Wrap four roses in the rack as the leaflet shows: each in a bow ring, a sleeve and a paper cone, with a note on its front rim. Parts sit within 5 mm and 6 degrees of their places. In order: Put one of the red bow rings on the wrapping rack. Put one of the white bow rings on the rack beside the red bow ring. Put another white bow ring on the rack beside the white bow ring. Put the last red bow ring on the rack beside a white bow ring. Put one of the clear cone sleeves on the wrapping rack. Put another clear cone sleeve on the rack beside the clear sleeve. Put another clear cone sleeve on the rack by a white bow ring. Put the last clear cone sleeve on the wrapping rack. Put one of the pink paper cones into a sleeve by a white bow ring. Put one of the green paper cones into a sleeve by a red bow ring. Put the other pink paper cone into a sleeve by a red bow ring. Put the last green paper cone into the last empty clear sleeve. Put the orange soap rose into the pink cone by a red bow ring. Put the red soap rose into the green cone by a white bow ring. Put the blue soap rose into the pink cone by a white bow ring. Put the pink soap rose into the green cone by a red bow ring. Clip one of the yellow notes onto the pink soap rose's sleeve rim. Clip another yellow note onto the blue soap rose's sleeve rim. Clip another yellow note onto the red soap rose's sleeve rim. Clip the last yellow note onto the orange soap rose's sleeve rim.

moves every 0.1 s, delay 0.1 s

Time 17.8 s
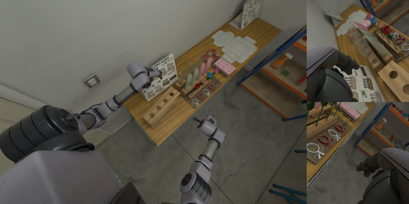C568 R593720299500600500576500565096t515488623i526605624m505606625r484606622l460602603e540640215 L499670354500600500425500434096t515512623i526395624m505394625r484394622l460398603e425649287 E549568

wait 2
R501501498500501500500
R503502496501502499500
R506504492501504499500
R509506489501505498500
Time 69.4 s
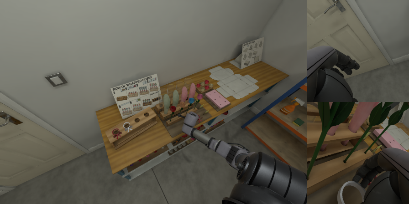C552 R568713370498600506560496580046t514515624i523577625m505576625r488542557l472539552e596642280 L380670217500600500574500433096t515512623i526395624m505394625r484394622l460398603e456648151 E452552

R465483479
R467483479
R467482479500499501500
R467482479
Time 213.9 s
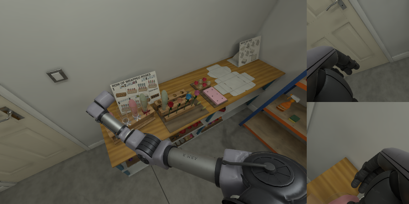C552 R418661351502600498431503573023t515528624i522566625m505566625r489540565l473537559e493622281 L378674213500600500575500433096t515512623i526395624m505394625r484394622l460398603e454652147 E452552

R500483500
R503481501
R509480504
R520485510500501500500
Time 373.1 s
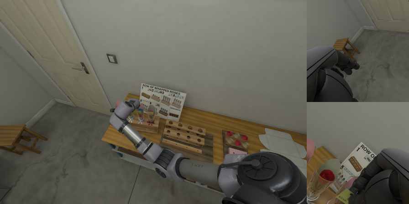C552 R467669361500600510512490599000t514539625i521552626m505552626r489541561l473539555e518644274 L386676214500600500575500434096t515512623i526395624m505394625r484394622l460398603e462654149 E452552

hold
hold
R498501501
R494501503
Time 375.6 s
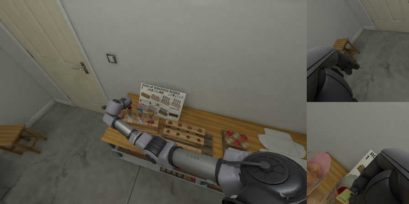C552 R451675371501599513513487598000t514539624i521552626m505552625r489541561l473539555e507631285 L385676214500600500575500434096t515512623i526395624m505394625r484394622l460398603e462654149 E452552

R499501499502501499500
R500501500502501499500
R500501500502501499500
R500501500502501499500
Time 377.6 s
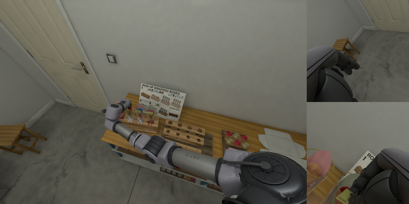C552 R451680372504598520516479597000t515538624i521552626m505552625r489541561l473539555e506630285 L385676214500600500575500434096t515512623i526395624m505394625r484394622l460398603e462654149 E452552

R500504501
hold
R500500500
hold
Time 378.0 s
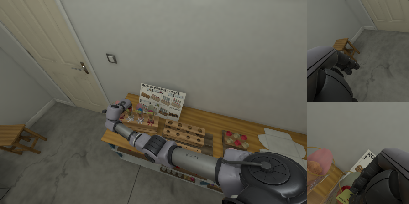C552 R451681372504598521516479597000t515538624i521552626m505552625r489541561l473539555e506630285 L385676214500600500575500434096t515512623i526395624m505394625r484394622l460398603e462654149 E452552

hold
hold
R500501500
hold
R500501500
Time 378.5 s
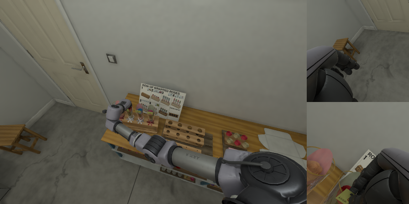C552 R451681372504598520516479597000t515538624i521552626m505552625r489541561l473539555e506630285 L385676214500600500575500434096t515512623i526395624m505394625r484394622l460398603e462654149 E452552

hold
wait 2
Rt500502500i500499500
Rt501500500i500499500m500499500
Rt500499500i500501500m500501500
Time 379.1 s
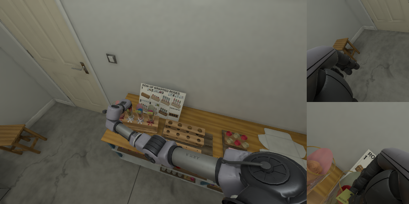C552 R451682372504598520516479597000t515538624i521552626m505552625r489541561l473539555e506630285 L385676214500600500575500434096t515512623i526395624m505394625r484394622l460398603e462654149 E452552

hold
Rt500499500i500502500m500502500
Rt500499500i500502500m500502500
Rt500495500i501506500m500506500r500500501l500500501
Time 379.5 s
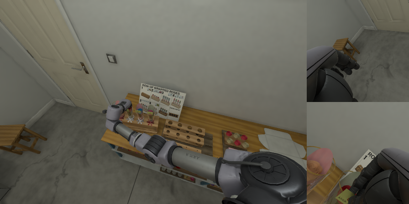C552 R451682372504598520516479597002t515537624i521553626m505553625r489541561l473539555e506630285 L385676214500600500575500434096t515512623i526395624m505394625r484394622l460398603e462654149 E452552

Rt500492500i501512500m500510500r500499503l500499502
Rt500492500m500510500r500499503l500499503
Rm500506500r500499503l500499503
Rt500499500i500501500r500500502
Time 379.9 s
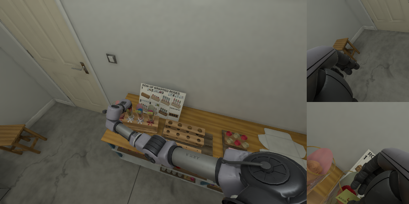C552 R451682372504598520516479597020t515529624i522564626m505564625r489540564l473538558e506630285 L385676214500600500575500434096t515512623i526395624m505394625r484394622l460398603e462654149 E452552

hold
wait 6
R500496500
R500491499
R500488499
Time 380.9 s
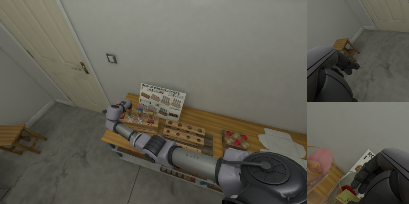C552 R451681372504598520516479597021t515528624i522564626m505565625r489540566l473537559e506630285 L385676214500600500575500434096t515512623i526395624m505394625r484394622l460398603e462654149 E452552

R500486499
R501485498
R505485497500501500500
R515489493
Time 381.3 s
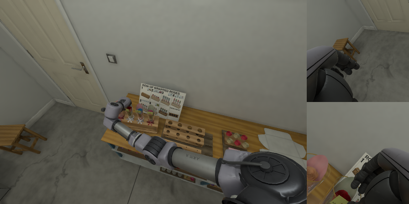C552 R451674371504598521516479597021t515528624i522564626m505565625r489540566l473537559e507632283 L385676214500600500575500434096t515512623i526395624m505394625r484394622l460398603e462654149 E452552

R524492490499501500500
R532495487
R535495486499501500500
R538497485499501500500
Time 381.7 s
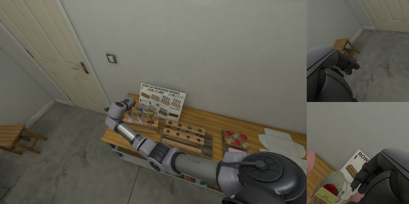C552 R462671367504598520517480597021t515528624i522564626m505565625r489540566l473537559e515642276 L385676214500600500575500434096t515512623i526395624m505394625r484394622l460398603e462654149 E452552

R540500484499501500500
R542506484499501500500
R543511485498501500500
R544516484498502500500
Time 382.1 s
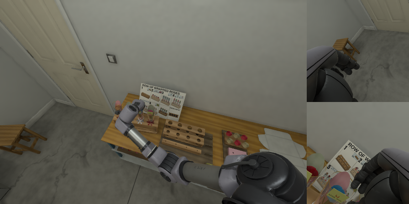C552 R477671361503598518518481597021t515528624i522564626m505565625r489540566l473537559e524649270 L385676214500600500575500434096t515512623i526395624m505394625r484394622l460398603e462654149 E452552

R544518483
R544520483499501499500
R544520484498501500500
R543519485498502500500
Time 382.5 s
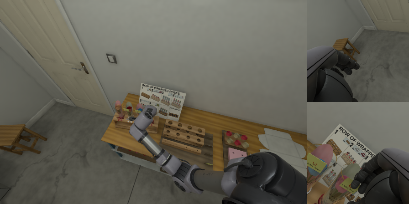C552 R496678354504599516520483597021t515528624i522564626m505565625r489540566l473537559e541657262 L385676214500600500575500434096t515512623i526395624m505394625r484394622l460398603e462654149 E452552

R544519484
R545519483499501500500
R545519483498501501500
R543518483
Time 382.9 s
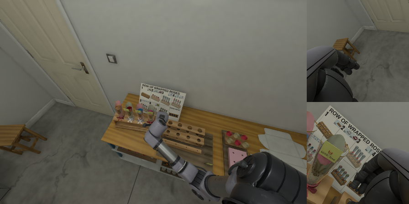C552 R517688346503599514522486597021t515528624i522564626m505565625r489540566l473537559e566660254 L385676214500600500575500434096t515512623i526395624m505394625r484394622l460398603e462654149 E452552

R543519483499502500500
R543519483499502500500
R543518484498501500500
R545518484498501500500
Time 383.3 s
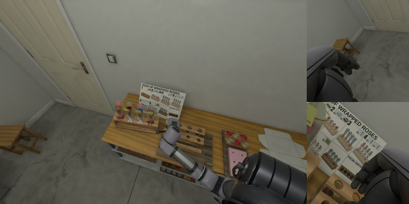C552 R534695340503599513524487596021t515528624i522564626m505565625r489540566l473537559e582658250 L385676214500600500575500434096t515512623i526395624m505394625r484394622l460398603e462654149 E452552

R545518484
R543518484499501501500
R543519484498501501500
R543519483
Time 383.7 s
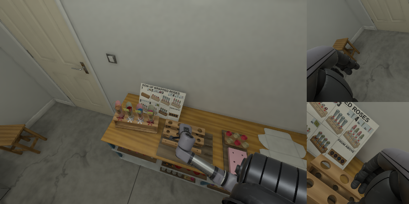C552 R555703332502599510525490596021t515528624i522564626m505565625r489540566l473537559e609647247 L385676214500600500575500434096t515512623i526395624m505394625r484394622l460398603e462654149 E452552

R541519481499501500500
R538520479499502500500
R535519478
R532518477499501500500
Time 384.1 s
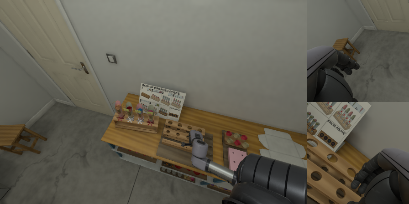C552 R570711325502600508527491596021t515528624i522564626m505565625r489540566l473537559e620639244 L385676214500600500575500434096t515512623i526395624m505394625r484394622l460398603e462654149 E452552

R531517475
R528516475
R527516475499500501500
R526516475
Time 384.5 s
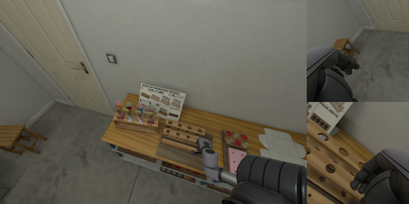C552 R584718315502600508528492596021t515528624i522564626m505565625r489540566l473537559e627631239 L385676214500600500575500434096t515512623i526395624m505394625r484394622l460398603e462654149 E452552

R526516475
R525517474499501500500
R525516475
R526516475
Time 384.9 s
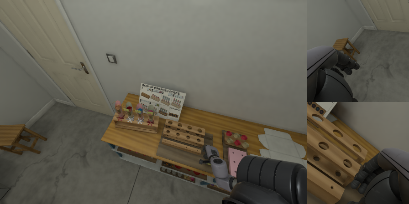C552 R595725304501600507528493596021t515528624i522564626m505565625r489540566l473537559e630625233 L385676214500600500575500434096t515512623i526395624m505394625r484394622l460398603e462654149 E452552

R525516477
R519517481
R513518487
R506517494
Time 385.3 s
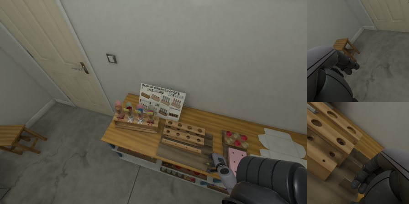C552 R605732294501600506528494596021t515528624i522564626m505565625r489540566l473537559e631623230 L385676214500600500575500434096t515512623i526395624m505394625r484394622l460398603e462654149 E452552

R502514498
R501512499
R500510500
R500509500499501500500
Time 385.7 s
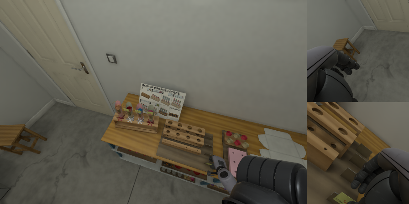C552 R607739293501600506528494596021t515528624i522564626m505565625r489540566l473537559e628627230 L385676214500600500575500434096t515512623i526395624m505394625r484394622l460398603e462654149 E452552

R500508500
R500505500
hold
hold
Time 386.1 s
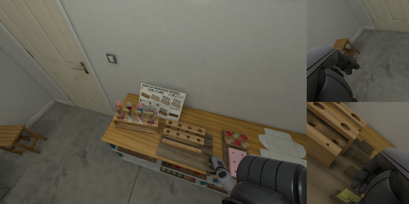C552 R607742293501600506529494595021t515528624i522564626m505565625r489540566l473537559e626629230 L385676214500600500575500434096t515512623i526395624m505394625r484394622l460398603e462654149 E452552

hold
R500499500t500504500i500495500m500496500
Rt500505500i499494500m500495500
R501499500t500505500i499493499m500495500
Rt500504500i499493499m500495500
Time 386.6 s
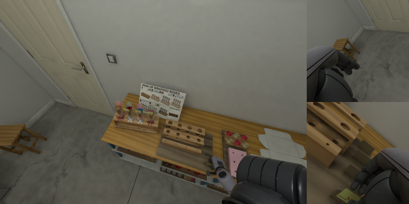C552 R607742293501600505529494595015t515532624i522561626m505562625r489540566l473537559e626629230 L385676214500600500575500434096t515512623i526395624m505394625r484394622l460398603e462654149 E452552

Rt500504500i499494500m500495500
Rt500504500i500495500m500495500
Rt500504500i500496500m500495500
Rt500505500m500495500
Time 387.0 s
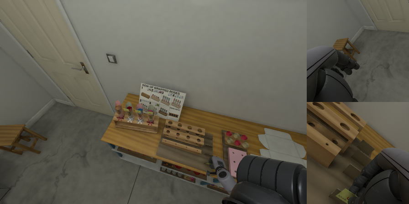C552 R607742293501600505529494595003t515537624i521553626m505555626r489540566l473537559e626629231 L385676214500600500575500434096t515512623i526395624m505394625r484394622l460398603e462654149 E452552

Rt500502500i500499500m500499500
Rt501503499i500497499m500499499r500500499l500500499
Rr500500498l500501498
Rt501505499i500495499m500497499r500500497
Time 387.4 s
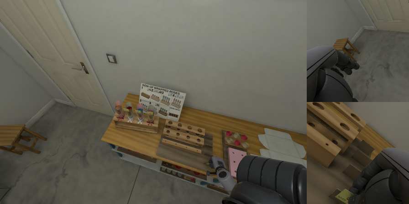C552 R607742293501600505529494595000t515538625i521552626m505553626r489540566l473537559e627629230 L385676214500600500575500434096t515512623i526395624m505394625r484394622l460398603e462654149 E452552

Rl500500498
hold
hold
Ri500497499r500501499
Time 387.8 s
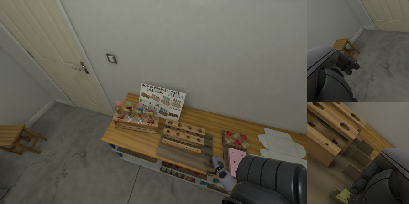C552 R607742293501600505529494595000t515538625i521551626m505552626r489540563l473538556e626629230 L385676214500600500575500434096t515512623i526395624m505394625r484394622l460398603e462654149 E452552

hold
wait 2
R500497500
R499493500
R500492500
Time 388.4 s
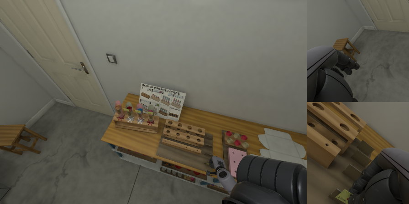C552 R607741292501600505529494595000t515538625i521551626m505552626r489541562l473538556e627628230 L385676214500600500575500434096t515512623i526395624m505394625r484394622l460398603e462654149 E452552

R499492501
R500491500
R500490500
R499489501
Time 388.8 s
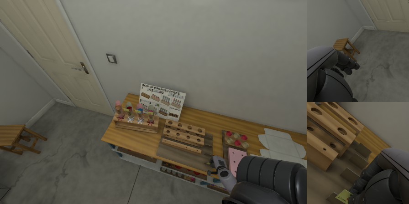C552 R607737292501600505529495595000t515538625i521551626m505552626r489541562l473538556e629626230 L385676214500600500575500434096t515512623i526395624m505394625r484394622l460398603e462654149 E452552

R497488503t500506498l500501499
R492487509
R486486515
R480485521501499500500
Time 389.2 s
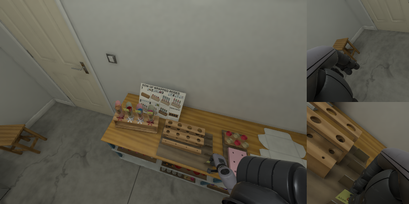C552 R605732295501600505529495595000t515538625i521551626m505552626r489541562l473539555e631623230 L385676214500600500575500434096t515512623i526395624m505394625r484394622l460398603e462654149 E452552

R477483524
R475483526
R475483525
R475483525
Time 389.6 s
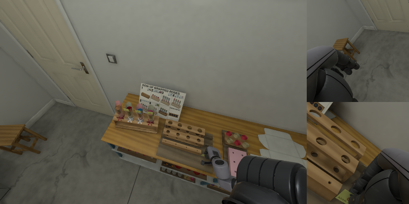C552 R595725305501600506528494596000t515538625i521551626m505552626r489541562l473539555e631625234 L385676214500600500575500434096t515512623i526395624m505394625r484394622l460398603e462654149 E452552

R475483525
R474482526
R473482525500499500500
R473482523
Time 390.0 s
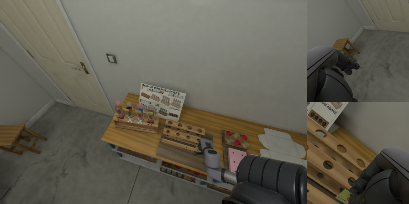C552 R584717316501600506528494596000t514538625i521551626m505552626r489541562l473539555e629629240 L385676214500600500575500434096t515512623i526395624m505394625r484394622l460398603e462654149 E452552

R470481523
R468479522501499500500
R465477520
R464477517
